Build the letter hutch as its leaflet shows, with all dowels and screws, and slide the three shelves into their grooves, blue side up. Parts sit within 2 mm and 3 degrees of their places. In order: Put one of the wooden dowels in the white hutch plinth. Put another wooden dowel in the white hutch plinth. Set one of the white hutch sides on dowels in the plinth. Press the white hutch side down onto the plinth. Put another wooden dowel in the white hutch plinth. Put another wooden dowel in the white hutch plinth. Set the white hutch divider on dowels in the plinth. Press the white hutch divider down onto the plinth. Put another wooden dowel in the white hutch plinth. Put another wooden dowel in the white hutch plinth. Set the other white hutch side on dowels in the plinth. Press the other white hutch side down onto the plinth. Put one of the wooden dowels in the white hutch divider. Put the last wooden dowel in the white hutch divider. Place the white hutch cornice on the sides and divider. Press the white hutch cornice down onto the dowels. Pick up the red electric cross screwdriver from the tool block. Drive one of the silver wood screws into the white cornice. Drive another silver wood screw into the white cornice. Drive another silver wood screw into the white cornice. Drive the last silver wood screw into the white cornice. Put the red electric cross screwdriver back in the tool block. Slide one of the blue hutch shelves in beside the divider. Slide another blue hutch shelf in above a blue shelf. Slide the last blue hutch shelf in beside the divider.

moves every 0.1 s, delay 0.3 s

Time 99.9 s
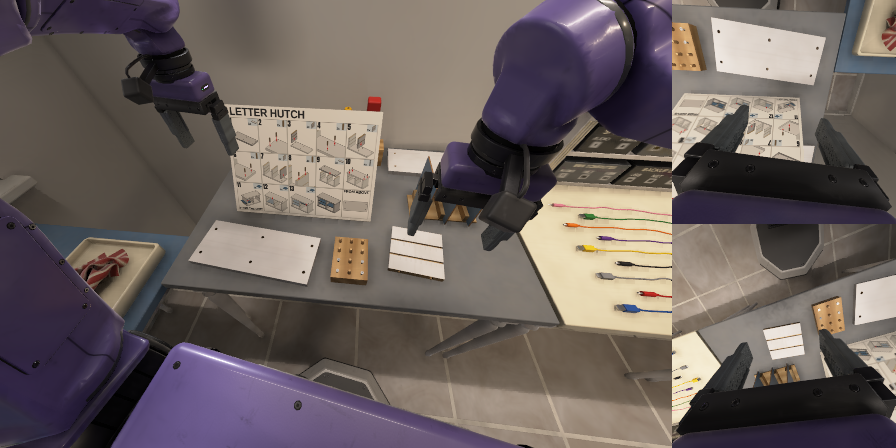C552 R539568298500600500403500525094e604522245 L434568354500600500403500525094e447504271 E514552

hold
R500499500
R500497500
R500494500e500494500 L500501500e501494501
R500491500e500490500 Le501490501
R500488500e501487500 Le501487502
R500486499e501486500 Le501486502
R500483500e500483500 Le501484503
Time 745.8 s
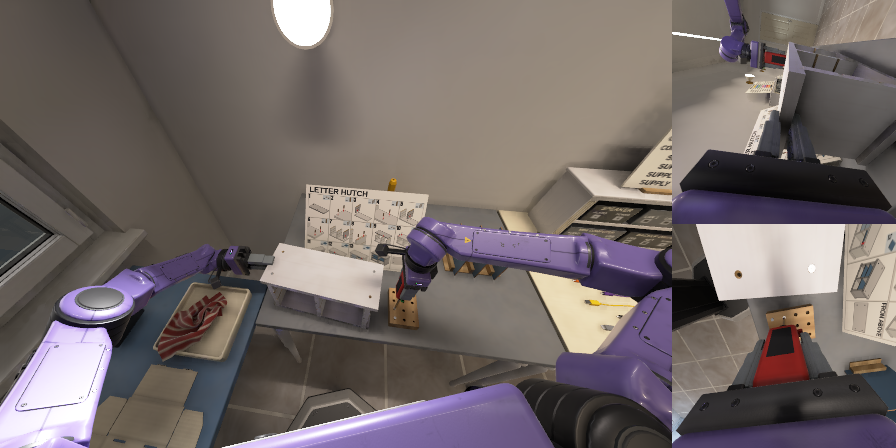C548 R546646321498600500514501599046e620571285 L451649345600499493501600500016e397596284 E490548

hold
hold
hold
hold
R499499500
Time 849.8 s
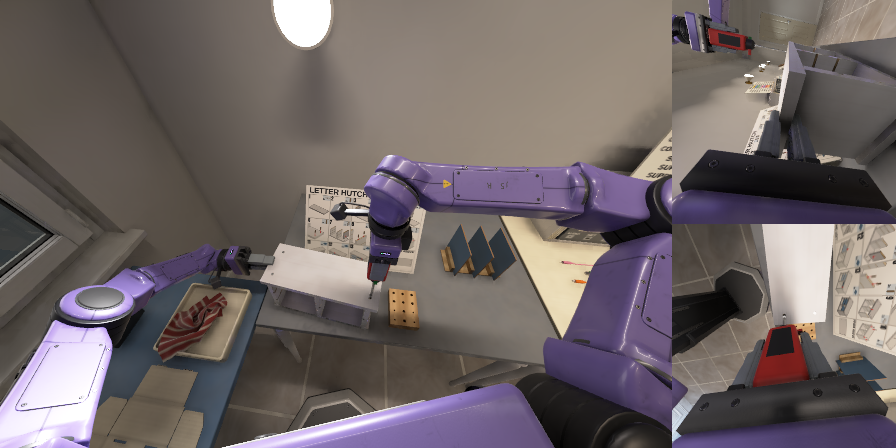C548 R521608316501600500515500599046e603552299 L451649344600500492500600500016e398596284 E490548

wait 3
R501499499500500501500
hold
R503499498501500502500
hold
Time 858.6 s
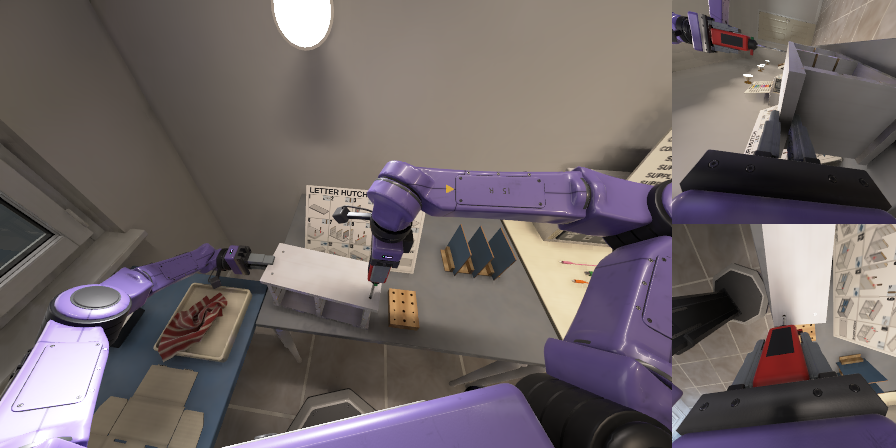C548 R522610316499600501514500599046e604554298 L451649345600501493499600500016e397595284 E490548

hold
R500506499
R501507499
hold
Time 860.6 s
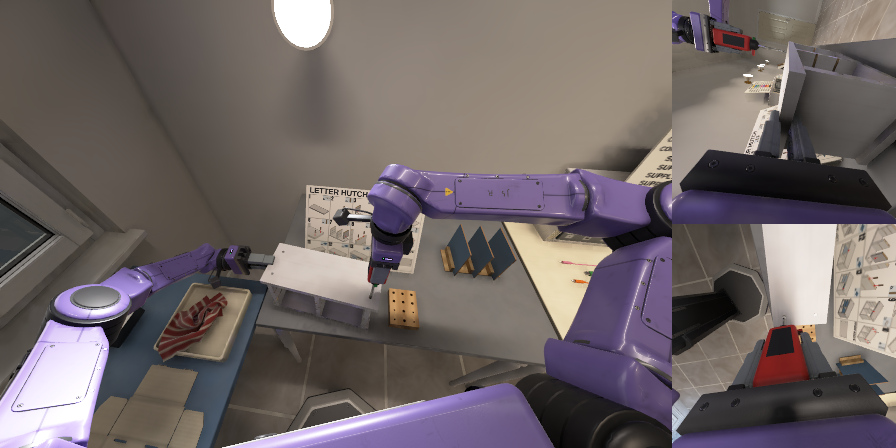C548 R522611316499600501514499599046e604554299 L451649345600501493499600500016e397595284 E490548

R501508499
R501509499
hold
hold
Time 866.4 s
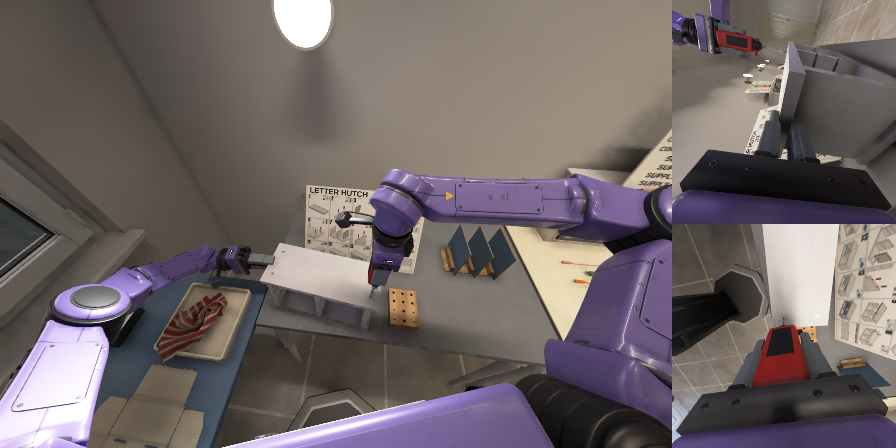C548 R522613316498600500513500599046e606556298 L452649345600501493499600500016e397594284 E490548

hold
hold
hold
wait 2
R502508500
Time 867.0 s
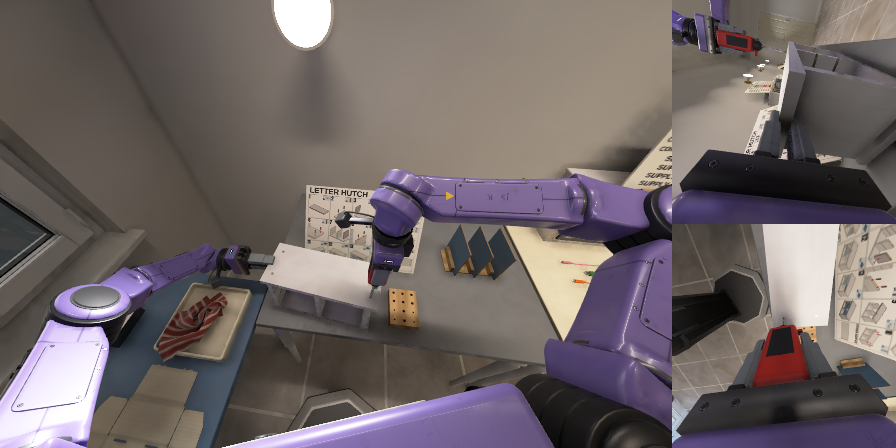C548 R522613316498600500513500599046e606556298 L452649345600501493499600500016e397594284 E490548

R500499500500500500500 L500496500
hold
R500499500
hold
hold
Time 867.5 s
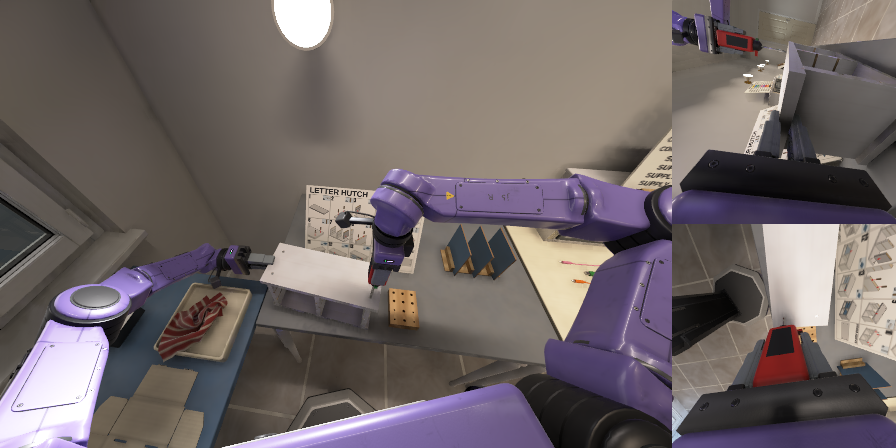C548 R522613316497600500512500599046e605555298 L452648345600501493499600500016e397594284 E490548

R500498499500500500500 L500496499
R500498499
R500498499
R500497499
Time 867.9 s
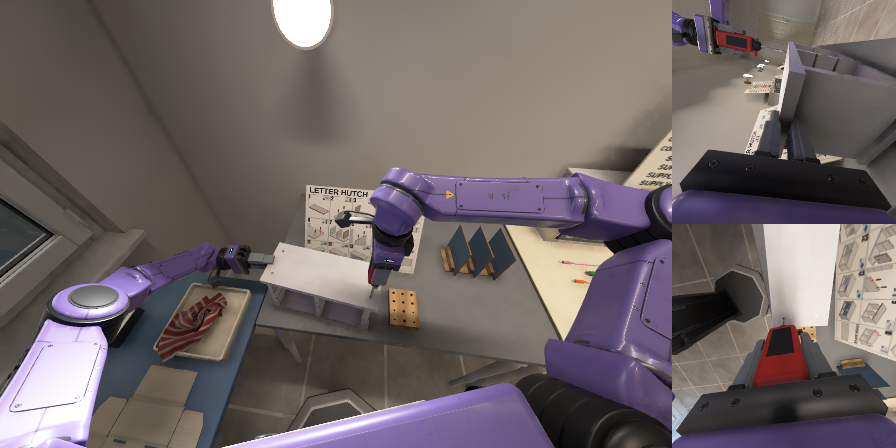C548 R522613316497600500512500599046e605555298 L451648345600501492499600500016e397594284 E490548

hold
hold
hold
hold
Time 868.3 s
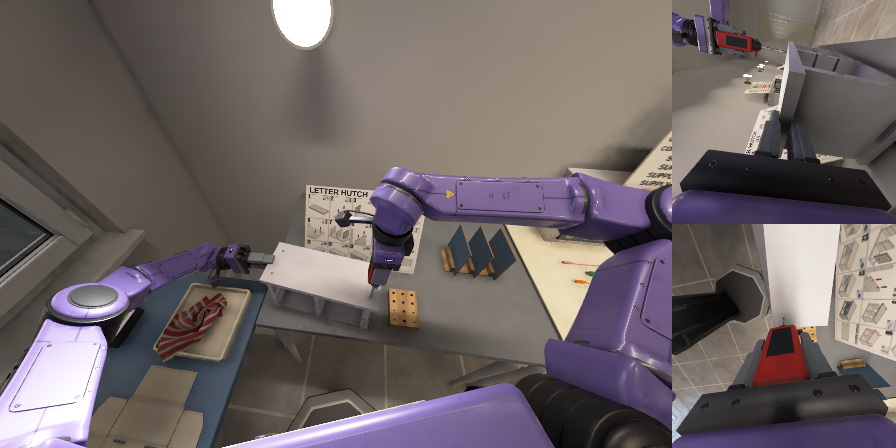C548 R522613316497600500512501599046e605555297 L451648344600502492498600500016e397594284 E490548

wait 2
R500497499
R500495499
R500492499 L500498499
R500491498 L500499499
R500489498 L500500499
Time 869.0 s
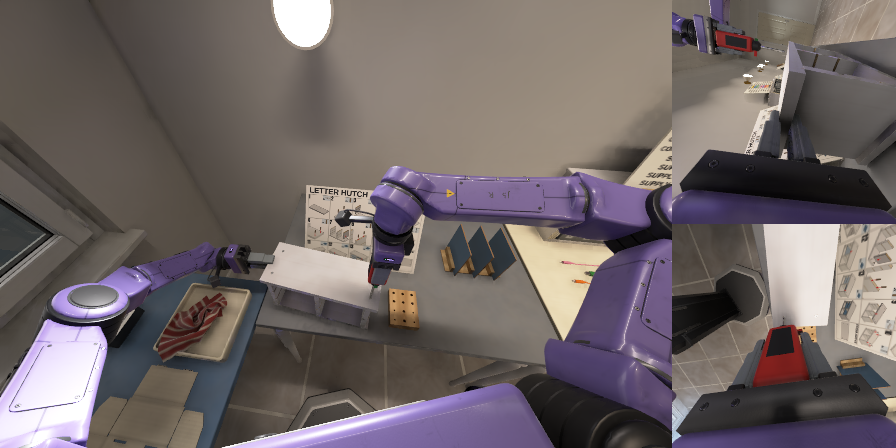C548 R522612316497600500512501599046e605555297 L451648345600502492498600500016e397594284 E490548

R500489498 L500500498
R500488498 L501500498
R501489498 L501500498
R501490499 L502500499
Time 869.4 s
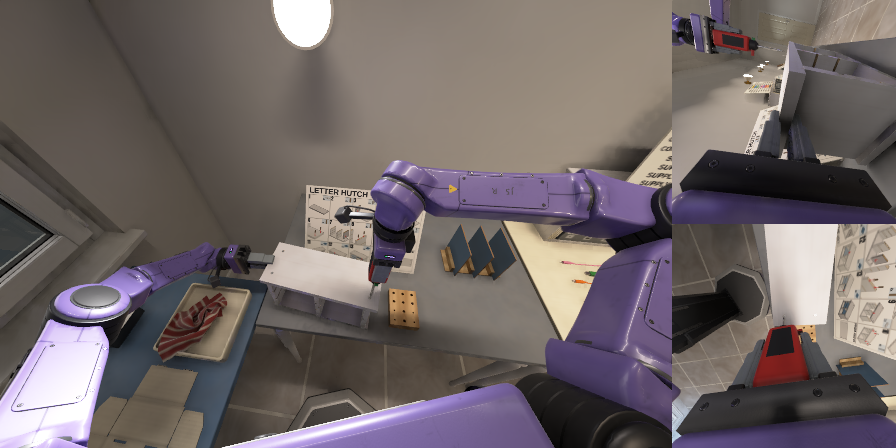C548 R522609316497600500512501599046e605554297 L451648345600501492499600500016e397594284 E490548

R501492499 L502500499
R501495499 L502500499
R501497499 L501501499
hold
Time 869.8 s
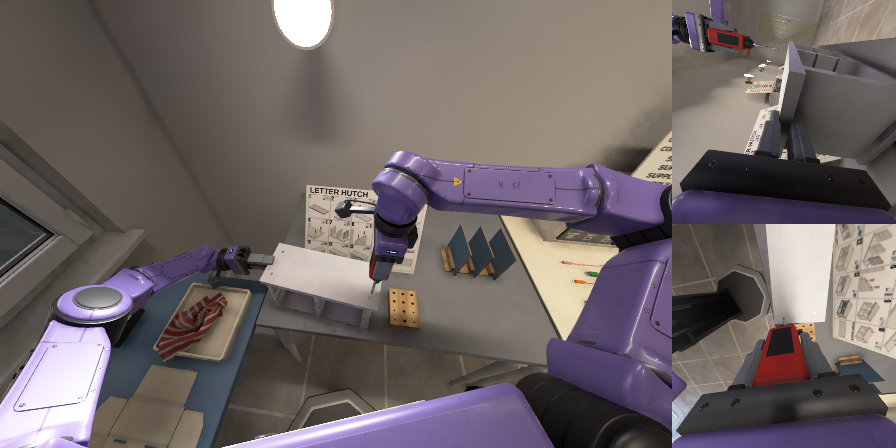C548 R522605316497600500512501599046e605552297 L451649345600500492500600500016e398596284 E490548

hold
hold
hold
hold
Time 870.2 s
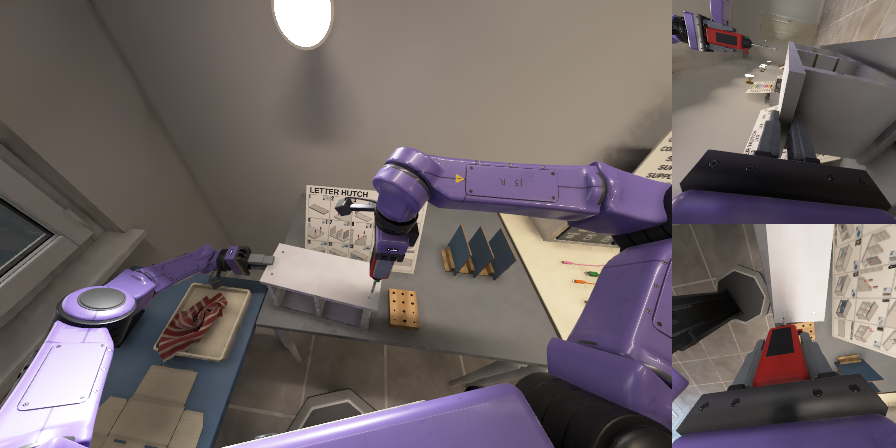C548 R522605316497600500512501599046e605552297 L451650345600500492500600500016e398596284 E490548

hold
hold
L501499499
hold
hold
hold
L501499499500500500524
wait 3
L499501500
hold
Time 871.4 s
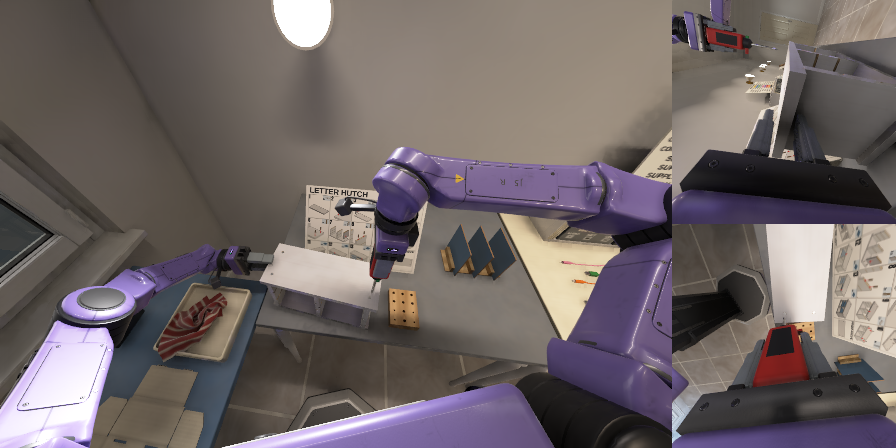C548 R522605316497600500512501599046e605552297 L451649345600500492500600500040e398596284 E490548

hold
hold
R502498500 L496499499
R504499500 L489498499
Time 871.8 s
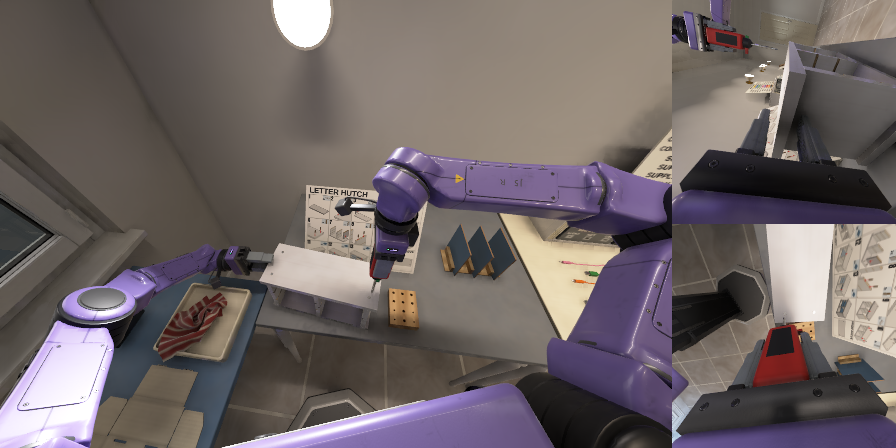C548 R522605316497600500512501599046e605552297 L451650345600500492500600500040e398596284 E490548

R507499500 L478498499
R511500500 L469496499500499500496
R516500500 L464493498500497502500
R520500501500500499500 L463488495500495503494
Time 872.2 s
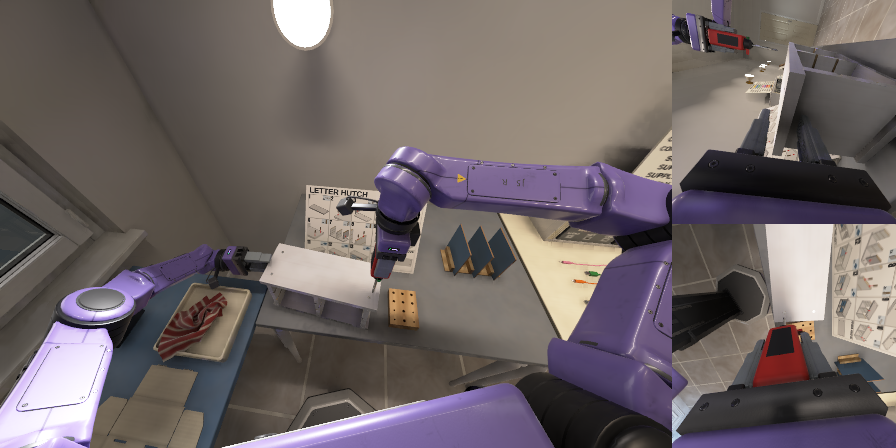C548 R523605316497600500512501599046e606552296 L449649345600500492500600500040e397596284 E490548

R523500501 L464483492500493504500
R524500501500501499500 L465480490500492505495
R525501501 L466479488500491506500
R525501501 L466479487500490506495
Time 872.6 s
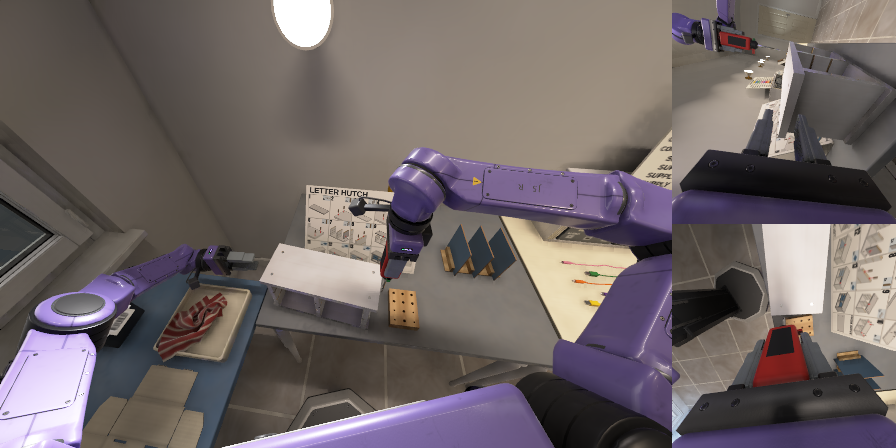C548 R530605316498600500512500599046e611555291 L434645343600503498497600500032e389592279 E490548

R524501501500500499500 L467480486499488506500
R524501501 L468480485498485506495
R525500502 L469481483498483506500
R525501502500501499500 L469482481498483506495
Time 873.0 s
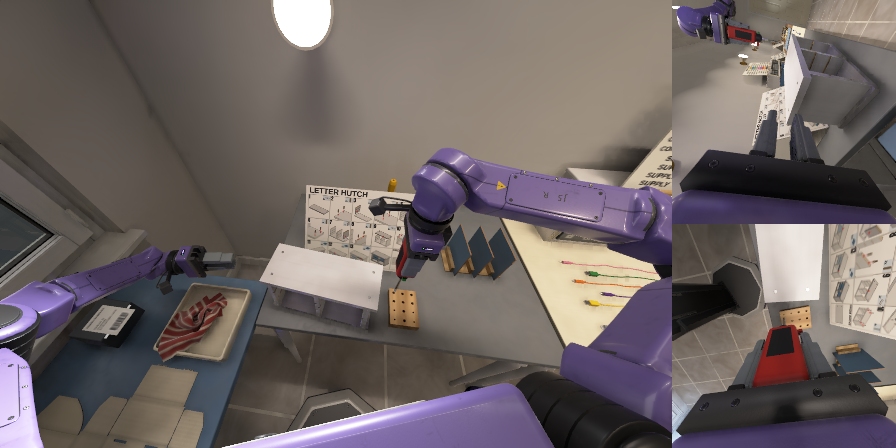C548 R538606317498600500513501599046e616557286 L423639340599510510490600499022e380583271 E490548

R526500501 L470482480498483506500
R526501501 L470482480497483506496
R525501502500500499500 L469483480497483505500
R523501502 L468484480498483505495
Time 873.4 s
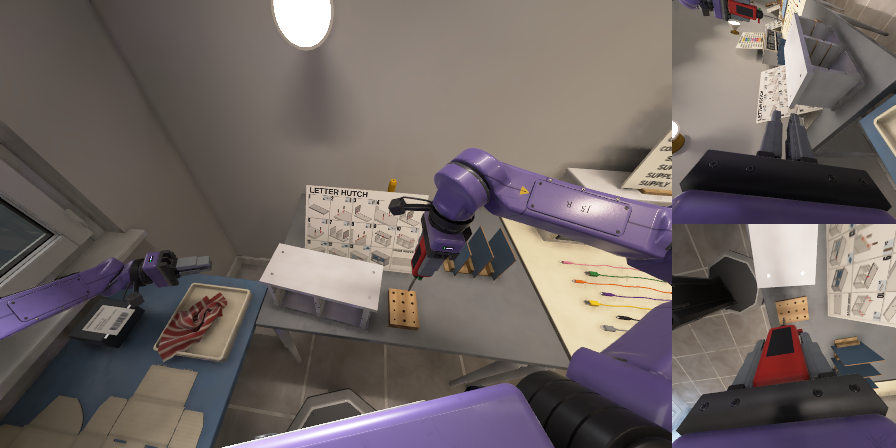C548 R549607318499600500514500599046e622563278 L410631333592519533482598492012e367571248 E490548

R520501502 L470484481498484505500
R516501501 L472485483498485505500
R511500499501500499500 L477488488498488504500
R507500500 L483493492499491503500
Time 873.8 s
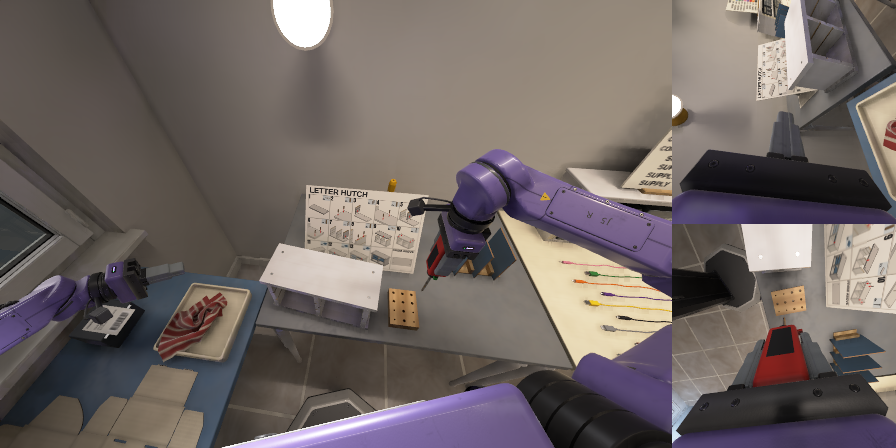C548 R557607318499600500514500599046e625567273 L399626326583526550479597486000e363573227 E490548

R503499501500500499500 L492496496
hold
R499499501 L499500500500500501500
hold
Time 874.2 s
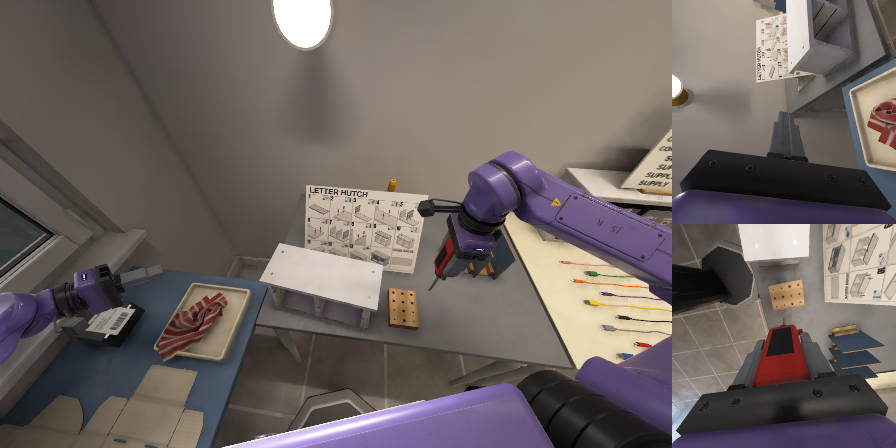C548 R561608318500600501514499599046e627570269 L392621322573530561477595481000e367589209 E490548

hold
B500500499
B501500492
B503500478
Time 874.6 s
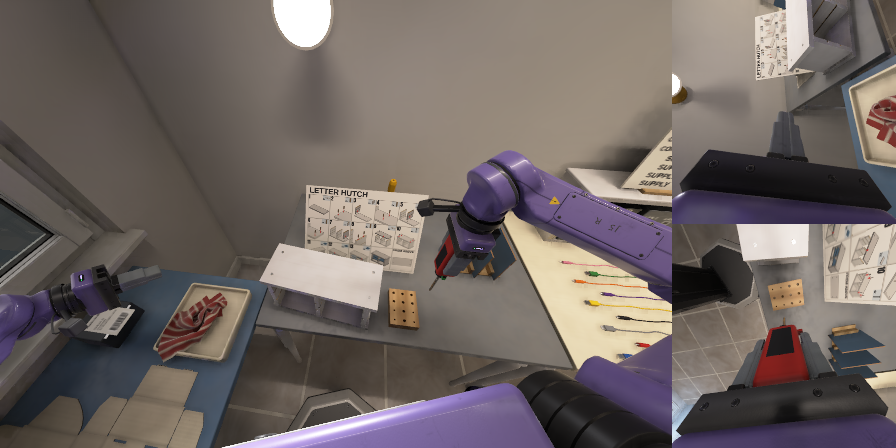C548 R561608319500600500514500599046e627570269 L391621322573531561476595480000e368589207 E490548

R500497500 L501498501 B505500461
R501498501 B507500447
B509499437
R502500500500501500500 L502500501 B510499430
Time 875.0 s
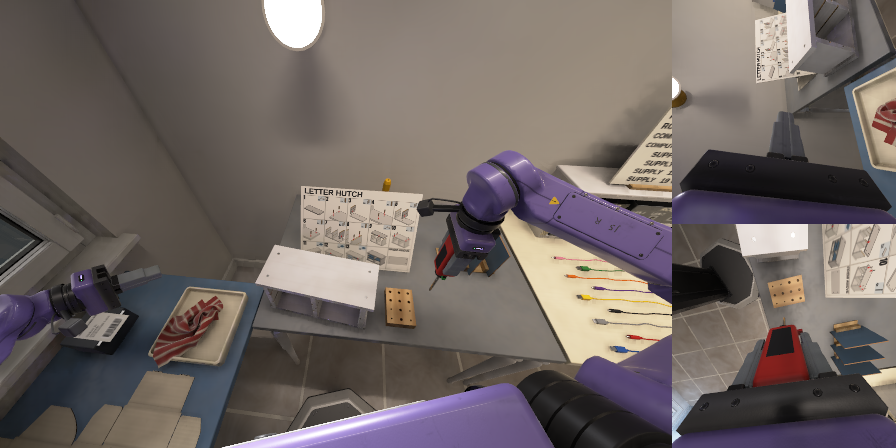C548 R561608319500600500514500599046e626570272 L391621322573531561476595480000e368589206 E490548

R501499499 L501500500500501500500 B510499427
B510499429
L500499499 B509499435
B508500444
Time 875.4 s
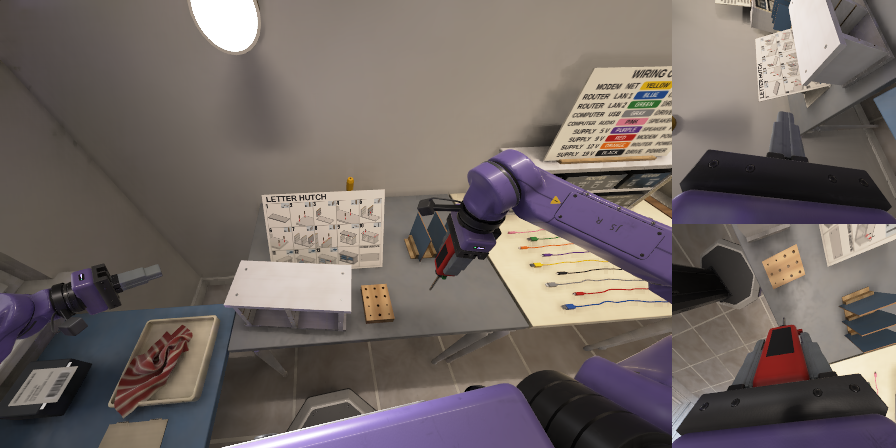C548 R561608318500600500515500599046e627570269 L392621322573531561476595480000e367589207 E490548

B506500456
L499500499 B504500471
L498500498 B502500487
R498500499 L497501497500499500500 B508500497
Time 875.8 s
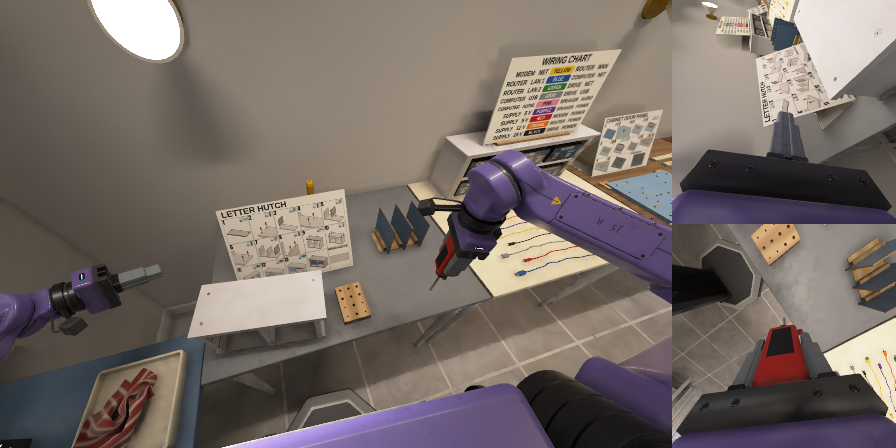C548 R561608318500600500515500599046e626570271 L392621322573531561476595481000e367589205 E490548

B520500501
B535500501
B547500500
L500504507 B555500500
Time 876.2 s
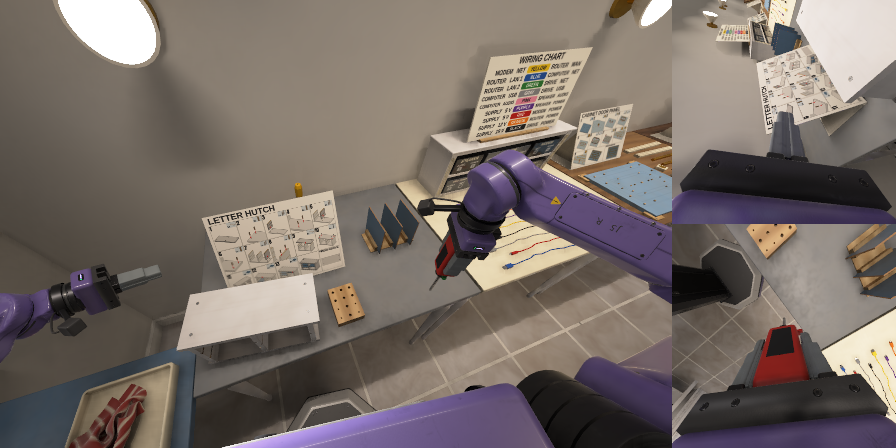C548 R560607319500600501515499599046e626570272 L391620323573531561476595481000e367590210 E490548

B559500500
B559500500
B554500499
R500498498 B544500499
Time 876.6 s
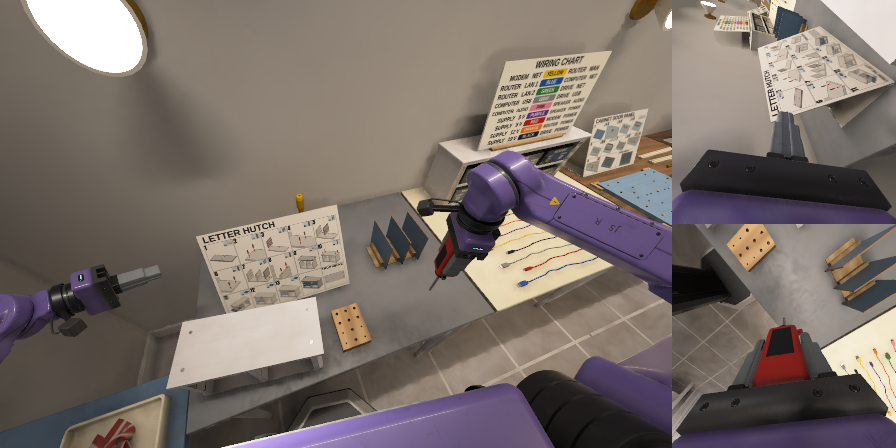C548 R561608318500600500515500599046e627569266 L391621322573531561476595480000e368589203 E490548

B531500500
B516500500
B508500507
B510500522
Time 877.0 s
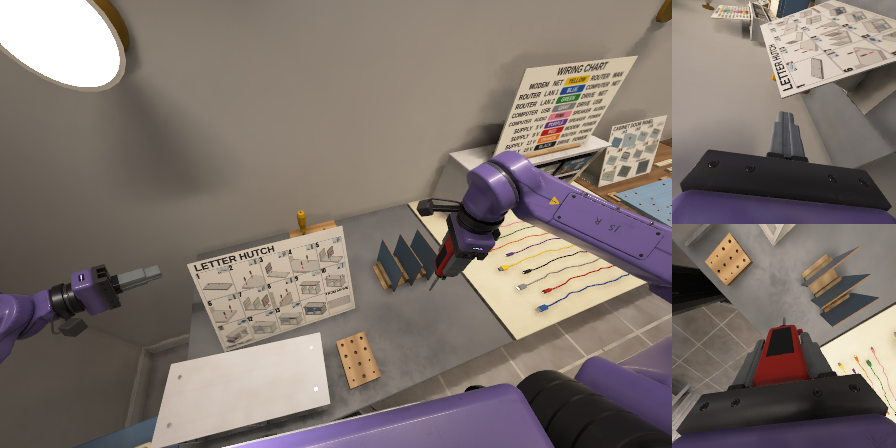C548 R561608318501600500515500599046e627569266 L392622322573531561476595480000e368589204 E490548

R499496497501499500500 L499497496 B518501538
B521501544
B518501536
B510500518
